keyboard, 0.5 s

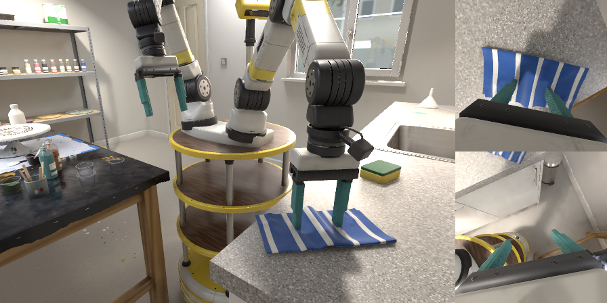R -173 132 751, 19 96 -21, -74 0 -68, 100. L 172 300 448, 0 100 0, -100 0 -8, 70. Camera 1224, 0 33 94, 100 1 0

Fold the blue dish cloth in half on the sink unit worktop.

R> a69 r26 w90 i3 j4 z10 L> a5 w6 e26 z9
